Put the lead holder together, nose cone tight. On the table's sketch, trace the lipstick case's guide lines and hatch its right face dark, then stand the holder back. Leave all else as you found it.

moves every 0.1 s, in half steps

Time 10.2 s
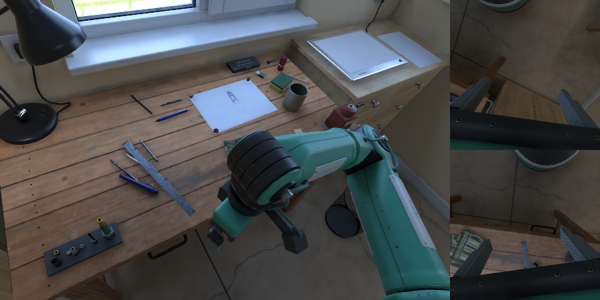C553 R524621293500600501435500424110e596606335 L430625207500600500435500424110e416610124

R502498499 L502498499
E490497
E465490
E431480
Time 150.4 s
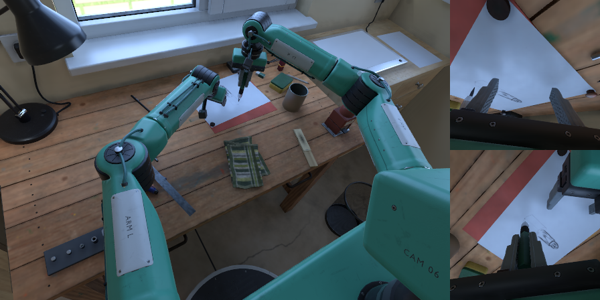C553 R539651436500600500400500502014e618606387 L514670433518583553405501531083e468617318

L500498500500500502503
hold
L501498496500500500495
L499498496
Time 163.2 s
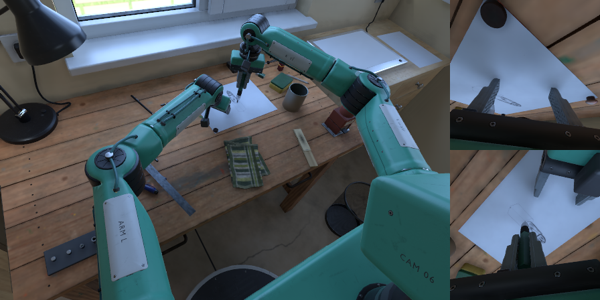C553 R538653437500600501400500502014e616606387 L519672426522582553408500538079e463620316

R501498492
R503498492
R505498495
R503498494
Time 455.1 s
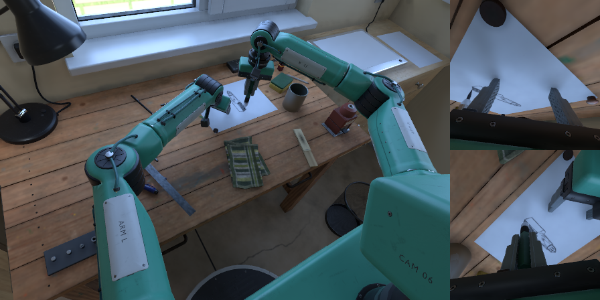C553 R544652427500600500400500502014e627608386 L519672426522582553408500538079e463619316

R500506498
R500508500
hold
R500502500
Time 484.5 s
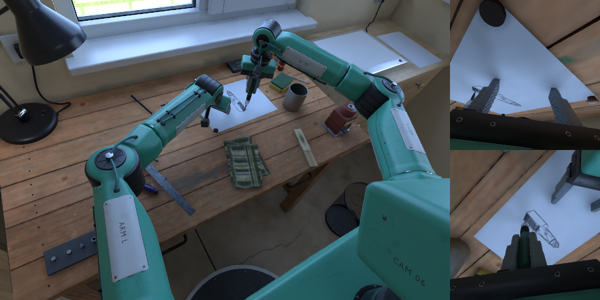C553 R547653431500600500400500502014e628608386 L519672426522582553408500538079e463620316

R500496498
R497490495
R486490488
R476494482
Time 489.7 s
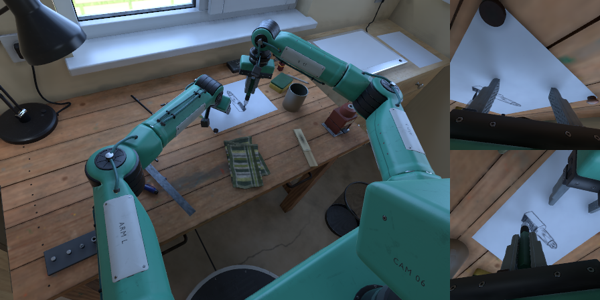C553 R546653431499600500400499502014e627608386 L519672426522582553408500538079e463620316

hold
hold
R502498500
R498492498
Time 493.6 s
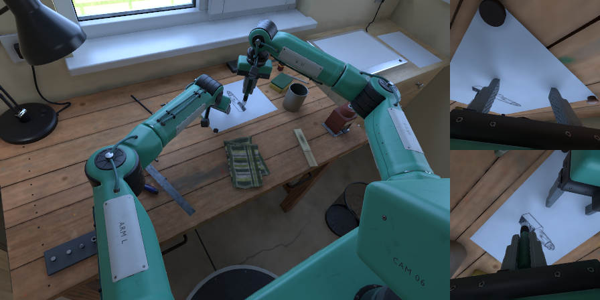C553 R544653430500600500400500502014e625608386 L519672426522582553408500538079e463620316

R511502508
R511502508
R511504506
R510504503
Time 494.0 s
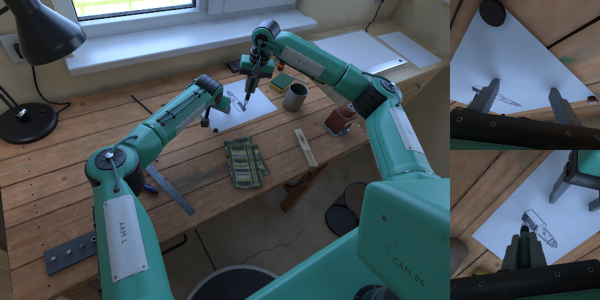C553 R546653432499600500400499502014e627608386 L519672426522582553408500538079e463620316

R504502501
R502496500
R498492498
R488490488
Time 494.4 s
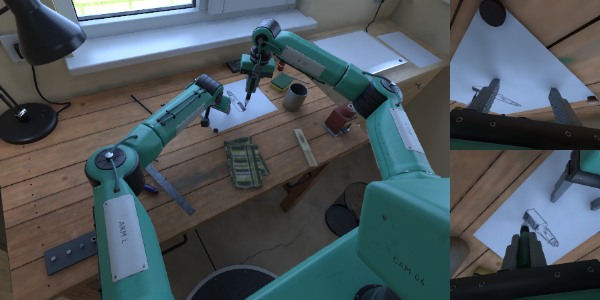C553 R546653432500600500400500502014e626608386 L519672426522582552408500538079e463620316

R479494481
R482498483
R489502490
R497506495
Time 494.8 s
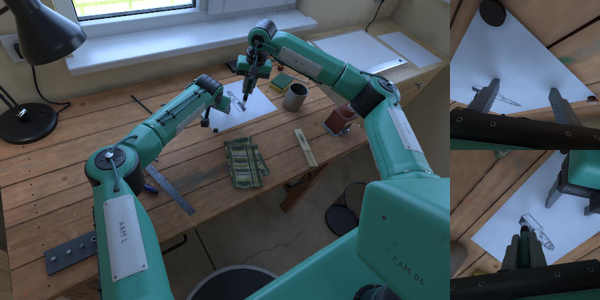C553 R543652429500600500400500502014e625608386 L519672426522582553408500538079e463620316

R498508498
R500504500
R502504502
R505504505
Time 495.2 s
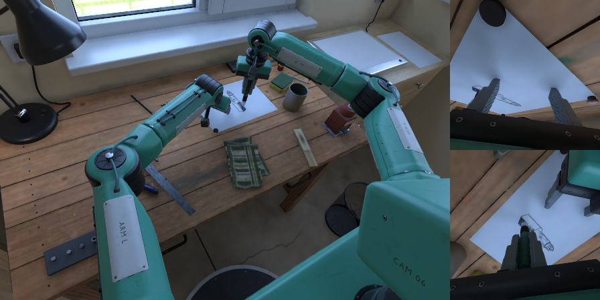C553 R543653430500600500400500502014e625608386 L519672426522582553408500538079e463620316

R511504506
R513504508
R513504508
R513504508
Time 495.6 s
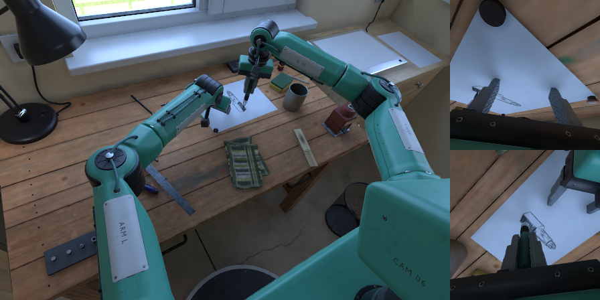C553 R545653431499600500400499502014e626609386 L519672426522582553408500538079e463620316

R513504508
R509504505
R506502503
R502496500
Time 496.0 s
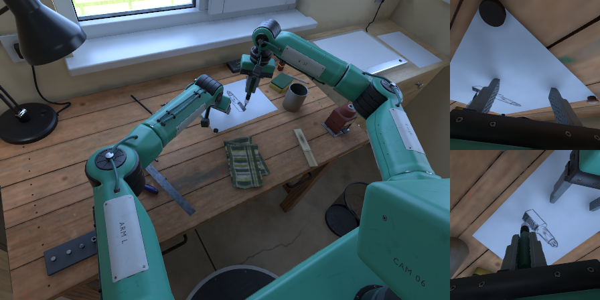C553 R546653432499600500400499502014e627609386 L519672426522582553408500538079e463620316

R498490498
R487490490
R478494483
R480498485
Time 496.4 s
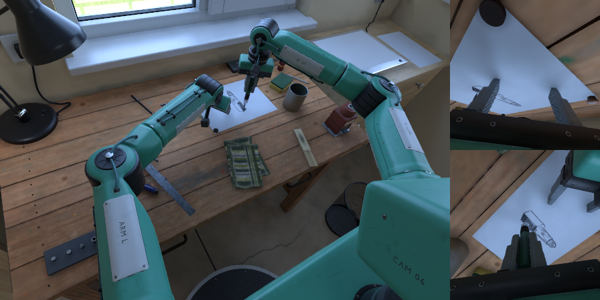C553 R544652431500600500400500502014e625608386 L519672426522582553408500538079e463620316

R489502490
R497506495
R498506500
R500504500
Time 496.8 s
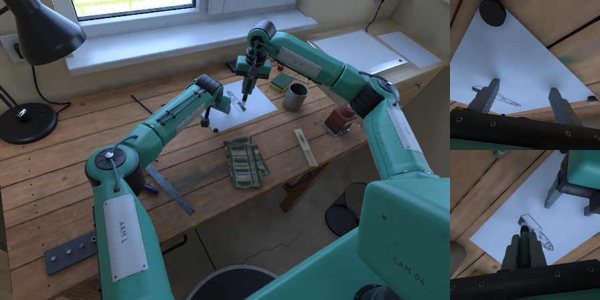C553 R543653430500600500400500502014e624608386 L519672426522582553408500538079e463620316

R502502498
R508502503
R511502508
R513502508
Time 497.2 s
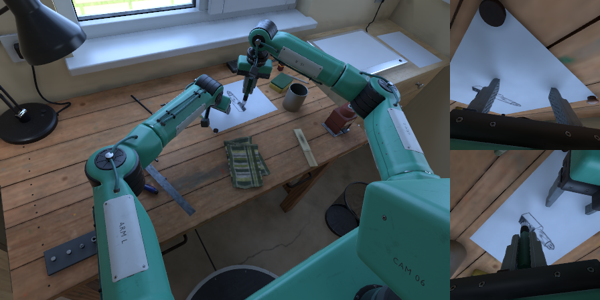C553 R544653431500600500400500502014e625609386 L519672426522582553408500538079e463620316

R513502506
R511502508
R509504507
R507504505
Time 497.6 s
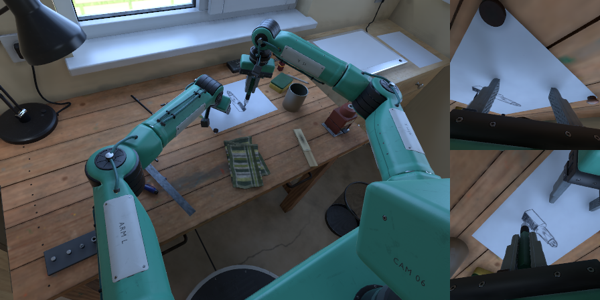C553 R546653432499600500400499502014e626609386 L519672426522582553408500538079e463620316

hold
R502498498
R499492496e494490501
R488490488
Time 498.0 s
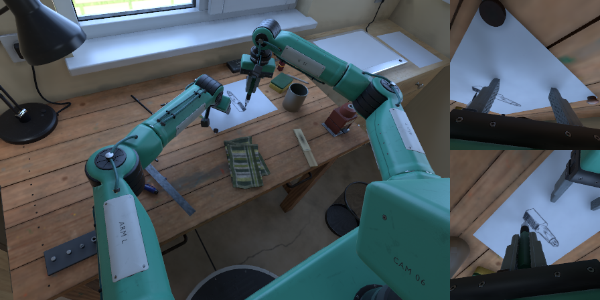C553 R546653432500600500400500502014e627608386 L519672426522582553408500538079e463620316

R477492480
R480498483
R489500492
hold
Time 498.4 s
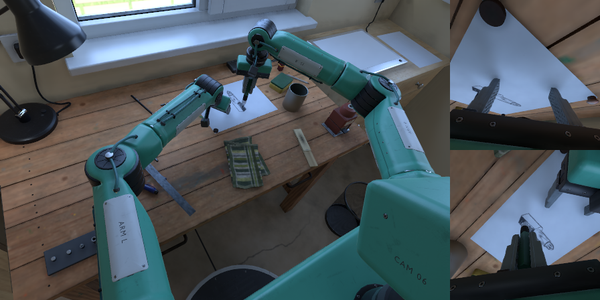C553 R543652430500600500400500502014e625607386 L519672426522582553408500538079e463620316

hold
R498498498
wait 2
R498502498
R498506498
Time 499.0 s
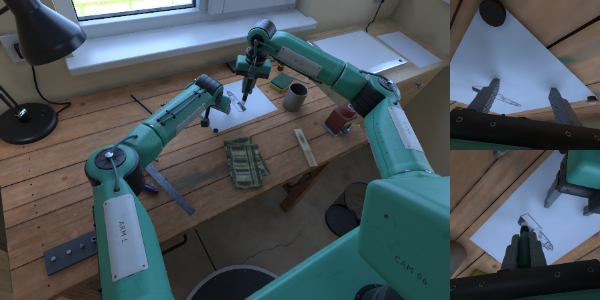C553 R543653430500600500400500502014e624608386 L519672426522582553408500538079e463620316

R500504500
R504502501
R508502503
R511504506
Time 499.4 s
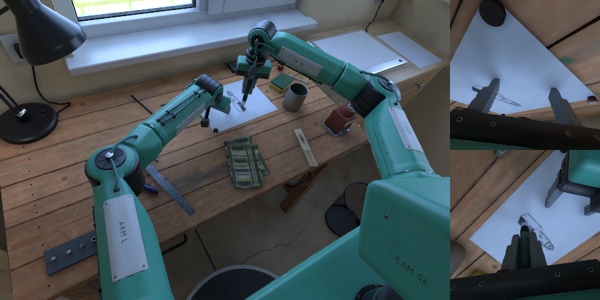C553 R543653430500600500400500502014e625608386 L519672426522582553408500538079e463620316

R511504508
R511504508
R511504508
R511502508
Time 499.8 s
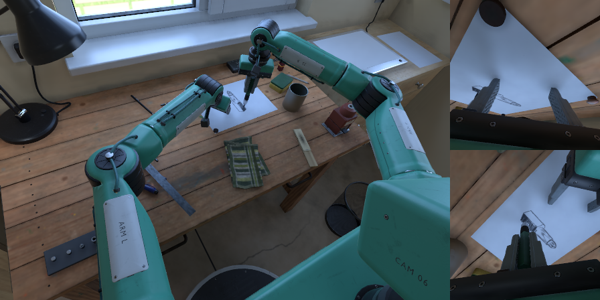C553 R545653432499600500400499502014e626608386 L519672426522582553408500538079e463620316

R509504505
R506502501
R502496498
R499490496
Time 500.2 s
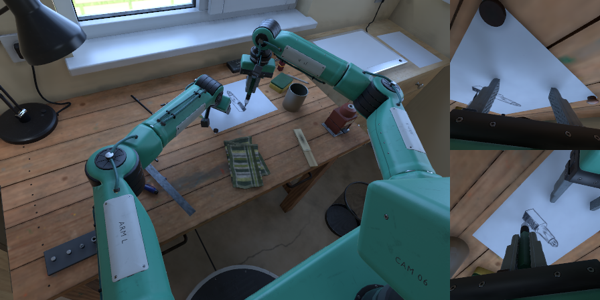C553 R546653432500600500400500502014e627608386 L519672426522582553408500538079e463620316

R485490490
R474494482
R478500485
R489502492
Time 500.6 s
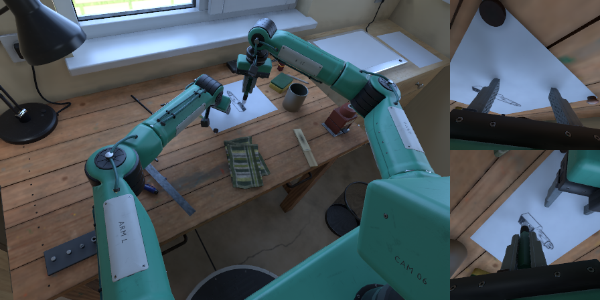C553 R543652430500600500400500502014e624607386 L519672426522582553408500538079e463620316

R498506498
R500506498
R502504498
R502502500
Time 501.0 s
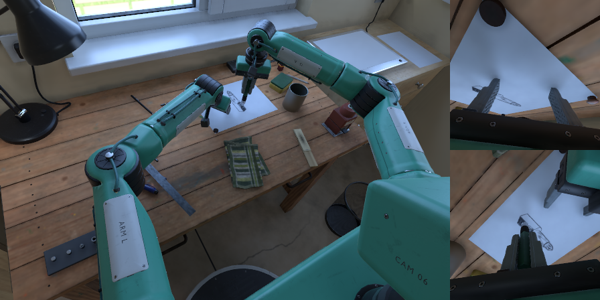C553 R543653430500600500400500502014e624608386 L519672426522582553408500538079e463620316

R506502503
R511502506
R513502508
R511502508
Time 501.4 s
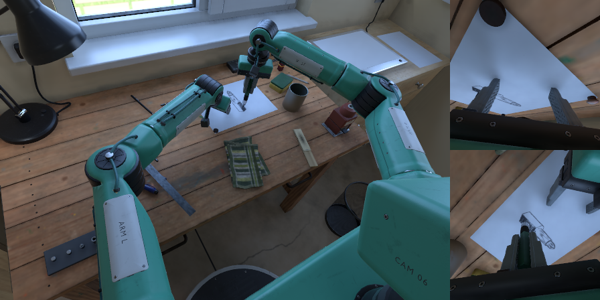C553 R544653431500600500400500502014e625608386 L519672426522582553408500538079e463620316

R511504508
R511502508
R509502505
hold
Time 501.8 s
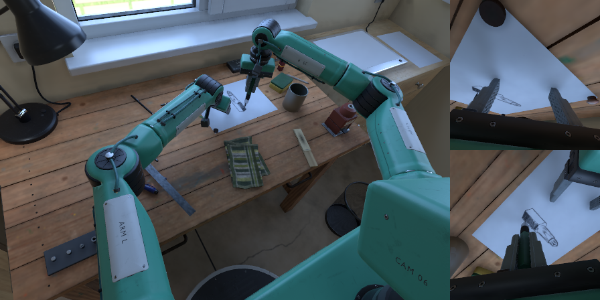C553 R546653433499600500400499502014e626608386 L519672426522582553408500538079e463620316

R500496498
R499492496
R486490488
R476492482
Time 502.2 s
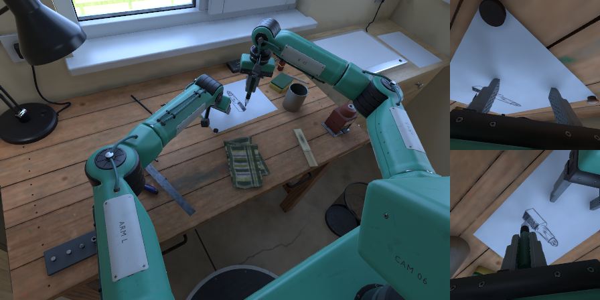C553 R546652432500600500400500502014e626607386 L519672426522582553408500538079e463620316

R478498485
R487502492
R497506495
R500506498
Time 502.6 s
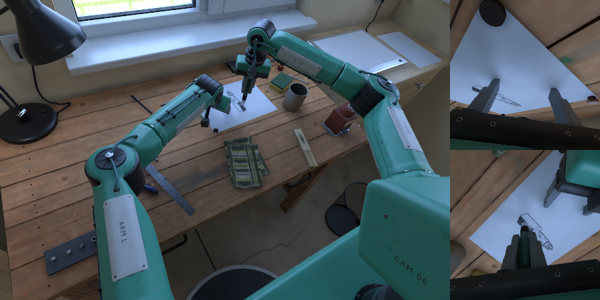C553 R543653430500600500400500502014e624608386 L519672426522582553408500538079e463620316

hold
R502502500
R506502503
R511502508
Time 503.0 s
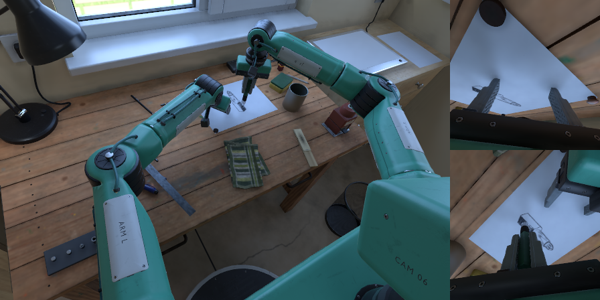C553 R543653430500600500400500502014e625608386 L519672426522582553408500538079e463620316

R513502508
R511502506
R509502505
R509502507
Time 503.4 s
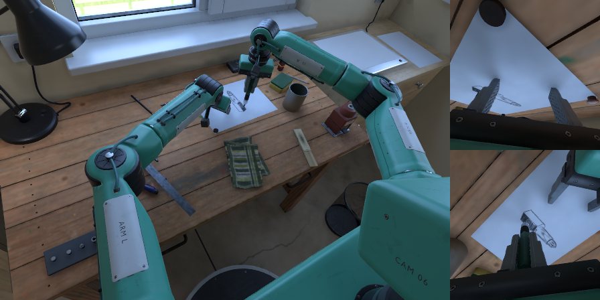C553 R545653432500600500400500502014e626608386 L519672426522582553408500538079e463620316

R507502505
R504500501
R500496498
R496490497
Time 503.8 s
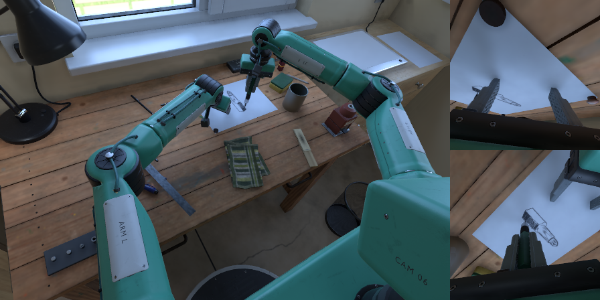C553 R546653433500600500400500502014e626608386 L519672426522582553408500538079e463620316

R485488490
R476492482
R480498483
R489502490
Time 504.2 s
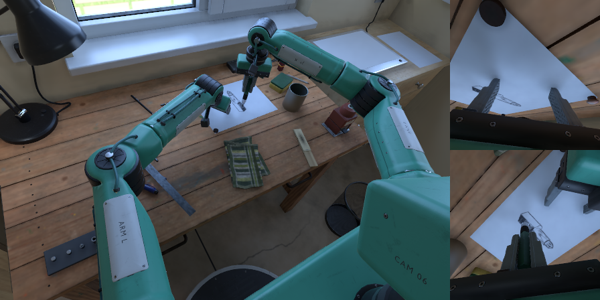C553 R543652430500600500400500502014e624607386 L519672426522582553408500538079e463620316

R497504495
R500506498
R502504500
R502502500
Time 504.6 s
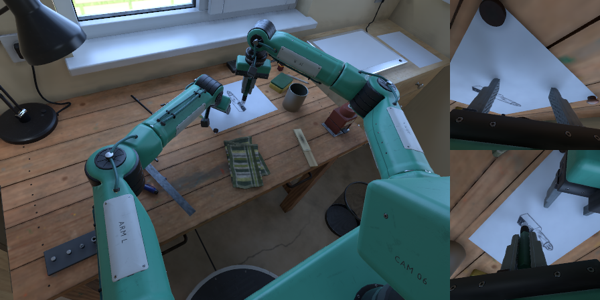C553 R543653430500600500400500502014e624608386 L519672426522582553408500538079e463620316

R506502503
R509502507
R511502508
R511502508
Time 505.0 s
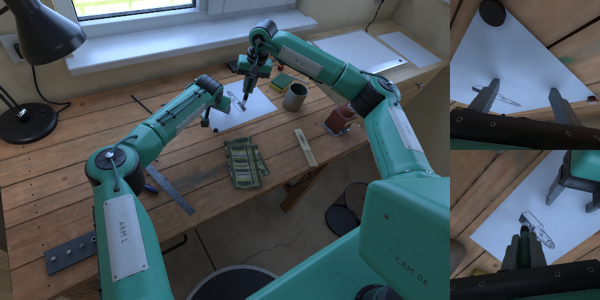C553 R544653431500600500400500502014e625608386 L519672426522582553408500538079e463620316

R511502508
R511502508
hold
hold
